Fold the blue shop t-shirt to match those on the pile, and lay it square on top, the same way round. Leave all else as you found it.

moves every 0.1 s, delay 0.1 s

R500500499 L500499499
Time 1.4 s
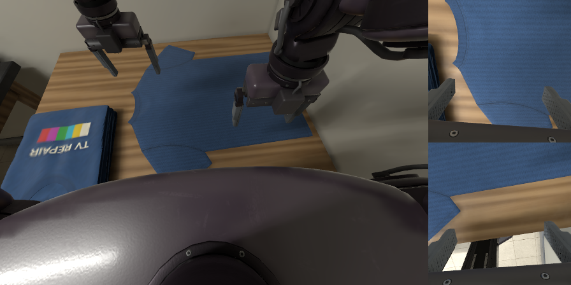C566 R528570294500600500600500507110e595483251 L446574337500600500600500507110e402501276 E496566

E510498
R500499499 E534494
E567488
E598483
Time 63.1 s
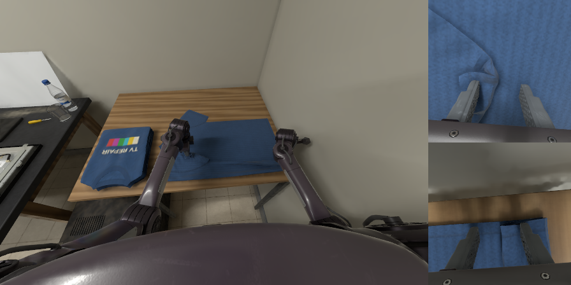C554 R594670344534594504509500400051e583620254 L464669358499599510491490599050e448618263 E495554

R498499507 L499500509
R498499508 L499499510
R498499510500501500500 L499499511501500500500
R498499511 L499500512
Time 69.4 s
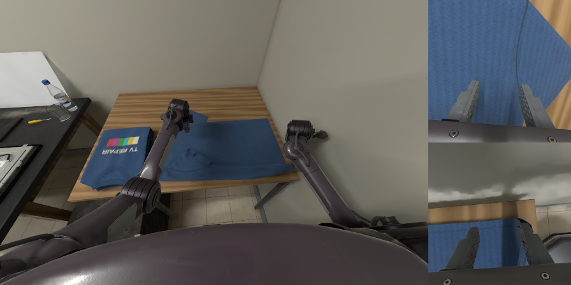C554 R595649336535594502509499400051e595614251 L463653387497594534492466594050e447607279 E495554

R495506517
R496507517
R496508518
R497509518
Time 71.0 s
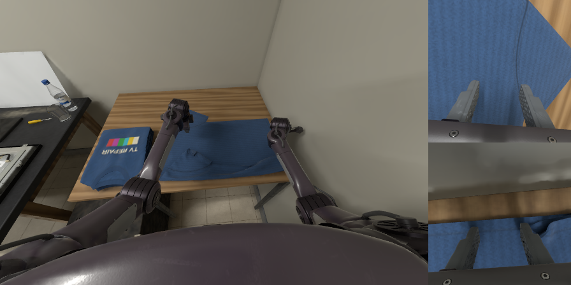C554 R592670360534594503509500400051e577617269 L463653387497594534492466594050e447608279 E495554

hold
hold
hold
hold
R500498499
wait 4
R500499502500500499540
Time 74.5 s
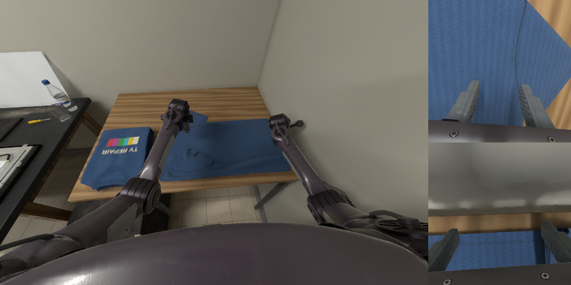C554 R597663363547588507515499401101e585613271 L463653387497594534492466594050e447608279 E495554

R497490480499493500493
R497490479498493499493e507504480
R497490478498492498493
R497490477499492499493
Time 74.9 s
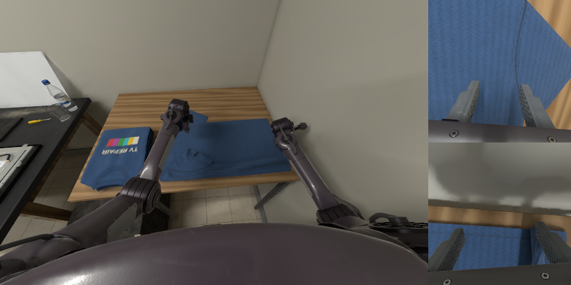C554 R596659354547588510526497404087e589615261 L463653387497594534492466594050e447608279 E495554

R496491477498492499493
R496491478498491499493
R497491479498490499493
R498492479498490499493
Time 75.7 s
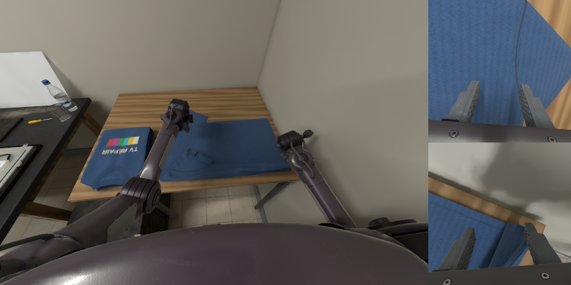C554 R594652336546587520555490417059e595615240 L463653387497594534492466594050e447608279 E495554

R498494480497487497493
R498495484496486496493
R499496488496486496493
R499498494495486497493
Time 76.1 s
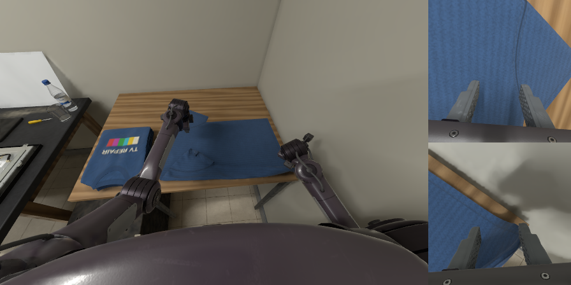C554 R593650329545586524569484429047e597613230 L463653387497594534492466594050e447608279 E495554

R499500500492486497493
R498502508490486497493
R498504514489486497493
R498506518490487496493
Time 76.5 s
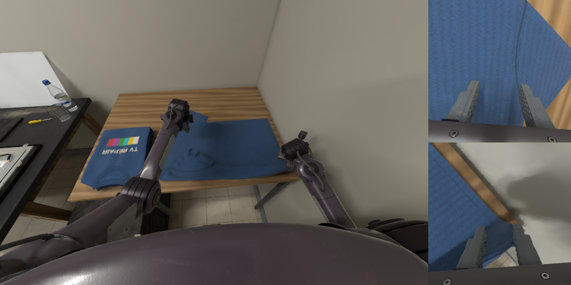C554 R593651330543587524583472451030e594615229 L463653387497594534492466594050e447607280 E495554

R498507520490487496493
R498507519489487497496
R497507518490487498500
R497507515491487498500
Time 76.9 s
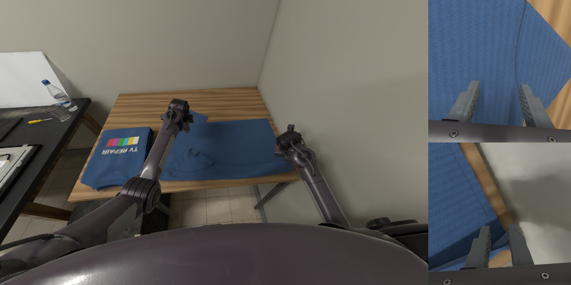C554 R592654339544588518589462474022e590618240 L463653387497594534492466594050e447607279 E495554

R498508512491488498500
R499508510491490499500
R499509509492491500500
R498509507493491500500
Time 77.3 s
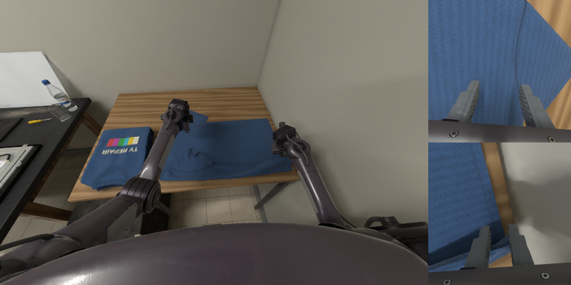C554 R592658345543589513590458495022e587619249 L463653387497594534492466594050e447608279 E495554

R498509506493492500500
R499509506493493500500
R499509505493493500500
R499509504494493500500
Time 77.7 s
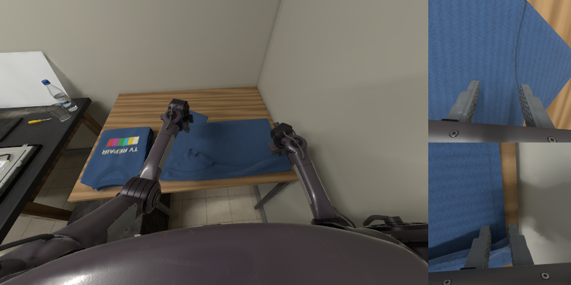C554 R592663348541591508590458511022e584619254 L463653387497594534492466594050e447608279 E495554

R498509503495493500500
R499508503495494500500
R499507502496495500500e495498514
R499503501498497501500e496499511
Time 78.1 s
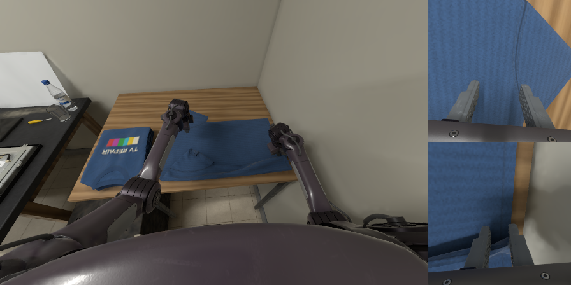C554 R591667350541591504588459524022e583619258 L463653387497594534492466594050e447608279 E495554

hold
R499499499500500500500
hold
hold
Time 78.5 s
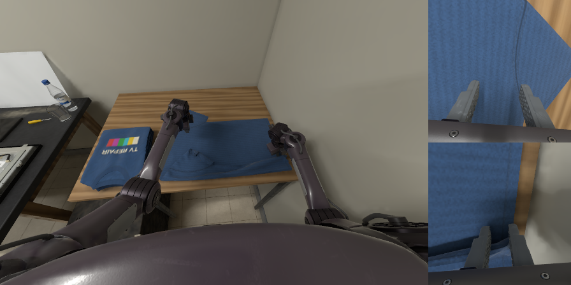C554 R591668350540592504588460526022e581619260 L463653387497594534492466594050e447608279 E495554

R500497498501499500500
R499495497502497500500
R498493497503496500500
R498493496504495500500
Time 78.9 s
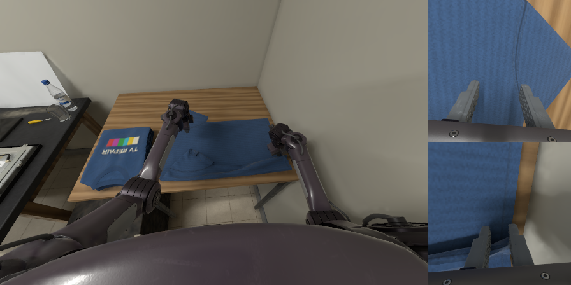C554 R591667350540592506588460527022e582619259 L463653387497594534492466594050e447608279 E495554

R499493496504495500500
R499493496504495500500
R499493497505494500500
R498494497505493500500
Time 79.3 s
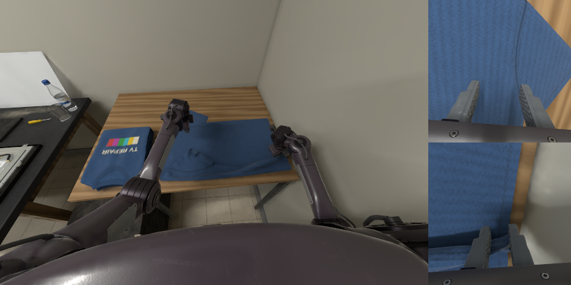C554 R591664348539591515585458531022e584619254 L463653387497594534492466594050e447608279 E495554

R498494496505493500500
R498494496504493500500
R499495497502492499500
R499496497500490498500
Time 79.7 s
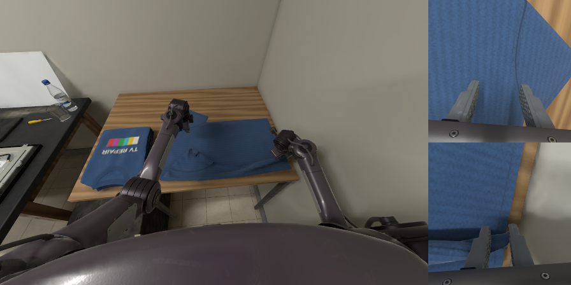C554 R590662347536590526581456538022e588618248 L463653387497594534492466594050e447608279 E495554

R500497496497488497500
R501497496495486497500
R501497496494486496500
R500498495494486495500
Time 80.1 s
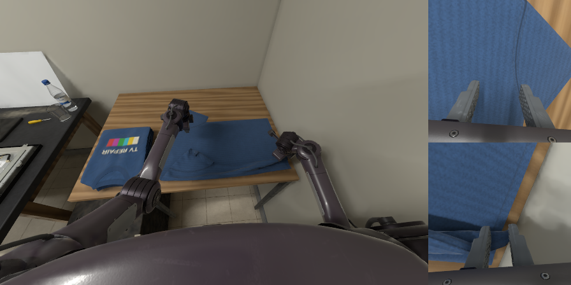C554 R591661346535589528570455555022e589618246 L463653387497594534492466594050e447608279 E495554

R500498496494486495500
R501498496493486496500
R501498497493486496500
R500498497494486496500
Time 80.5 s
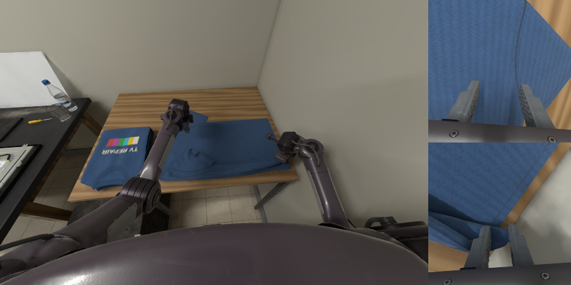C554 R591661345535590527554458573022e588619247 L463653387497594534492466594050e447608279 E495554

R500498498495487496500
R500499499495489496500
R500501500496493497500
R499503501498496499500
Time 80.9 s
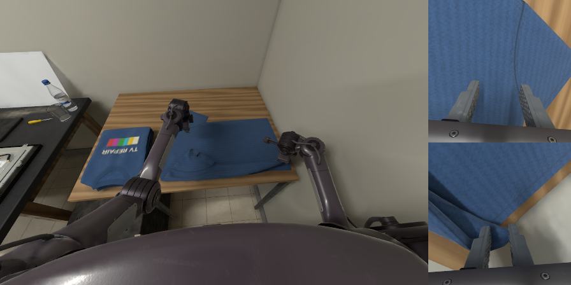C554 R591661345535590526537461584022e587619248 L463653387497594534492466594050e447608279 E495554

R498506502
R499508503500499499500
R499508503500498499500
R499508503
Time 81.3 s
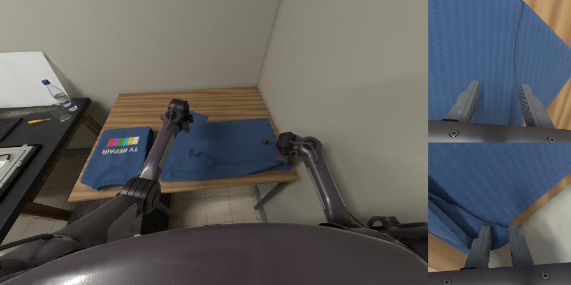C554 R591664346536590526534462586022e590617250 L463653387497594534492466594050e447608279 E495554

R498508503500499500500
R499506503
R499503501500499500500
hold
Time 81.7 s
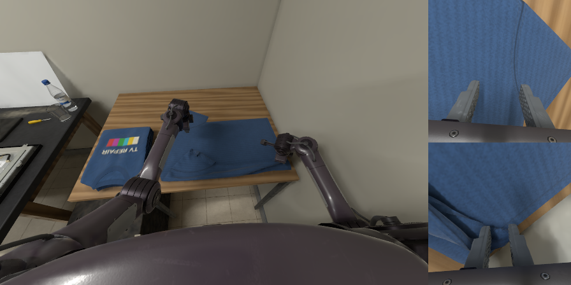C554 R591668348536590526532462587022e594615252 L463653387497594534492466594050e447608279 E495554

hold
hold
R499496498499500500500
R499492496497499500500
R498489495497499500500
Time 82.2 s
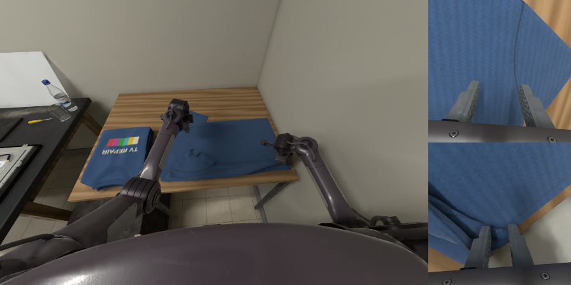C554 R591667347535590525532463587022e593615252 L463653387497594534492466594050e447608279 E495554

R498488493497499501500
R498488491496498501500
R498487490495498500500
R498487490495499500500
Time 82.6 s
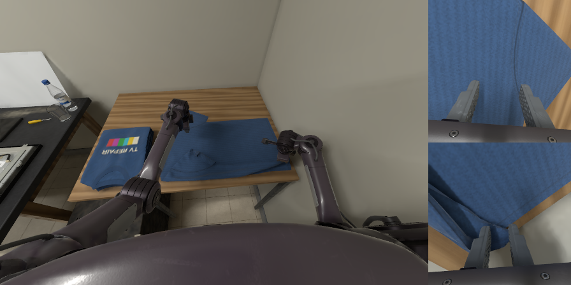C554 R590663345533592521530468590022e583620252 L463653387497594534492466594050e447608279 E495554

R498487489495499500500
R499487487495498501500e471506502
R499487486495498501500
R499489485497497500500
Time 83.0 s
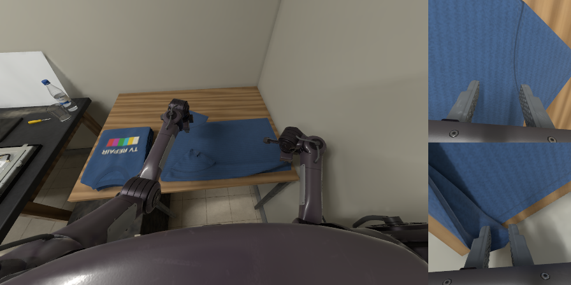C554 R590657340532594515528475593022e568624252 L463653387497594534492466594050e447608279 E495554

R500489487500496499500
R501490486501496499500e492502490
R500491486501496500500e494502488
R499492487501496500500e493502489
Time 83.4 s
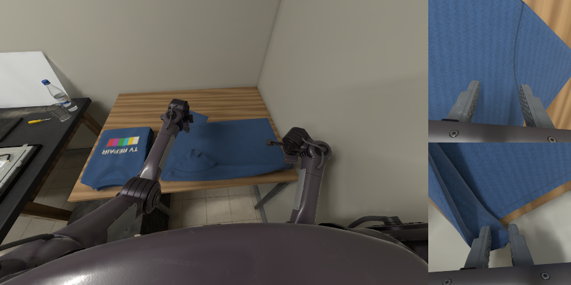C554 R590653335531594515523477594022e560625249 L463653387497594534492466594050e447608279 E495554

R500492488501496500500e492501492
R500494489501497500500
R500496490500498500500
R500497494500499500500
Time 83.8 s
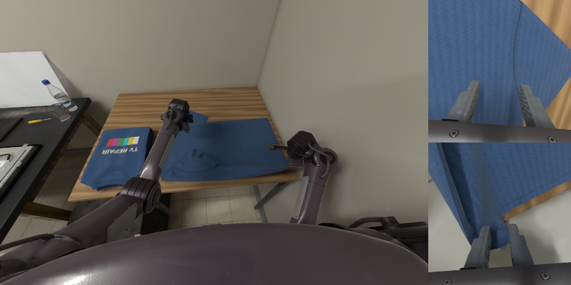C554 R590650330530594519517475595022e556626244 L463653387497594534492466594050e447608279 E495554

hold
hold
hold
hold
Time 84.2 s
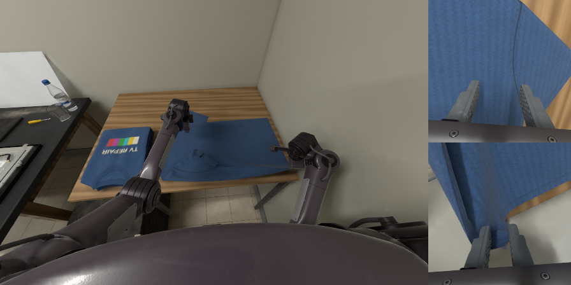C554 R590649329529594519517476596022e555626244 L463653387497594534492466594050e447608279 E495554

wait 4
R498500499503506501500
R497501500507513503500
R497501500508516504500
R497501500508516504500
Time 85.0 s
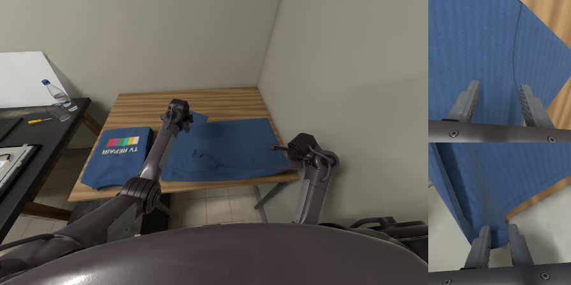C554 R590650329529593521526471592022e557626241 L463653387497594534492466594050e447608279 E495554

R497501501508516503500
R497501501507516503500
R497501501507515504500
R497500501508515504500
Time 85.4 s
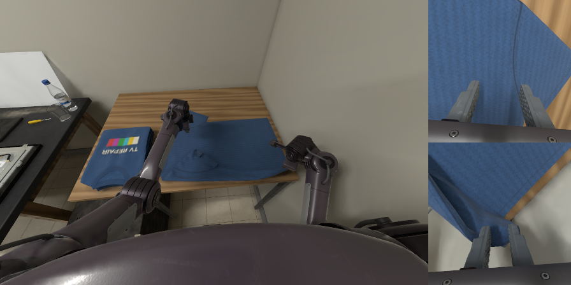C554 R589651330530592524549464579022e563625237 L463653387497594534492466594050e447608279 E495554

R498500501508516504500e520496490
R499500501508516504500
R499500501507515503500
R499500502507515503500
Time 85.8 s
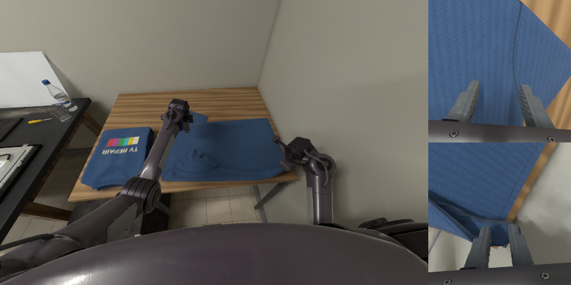C554 R588651331531591527569459560022e570624233 L463653387497594534492466594050e447608279 E495554

R499500502507515504500
R499499502506515505500
R499499501506515505500
R498499501506515505500
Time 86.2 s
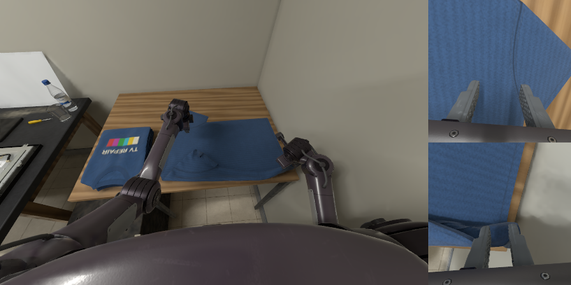C554 R588652332532590529583459538022e575623231 L463653387497594534492466594050e447608279 E495554

R499499502505515505500
R500499503505515505500
R499500503506516504500
R499500502506515504500
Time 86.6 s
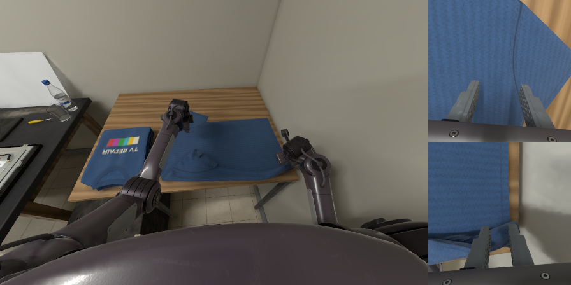C554 R588652333531591529592464514022e576623232 L463653387497594534492466594050e447608279 E495554

R500499502505515505500
R499499503505515505500
R499500504506515505500
R499499504506515505500
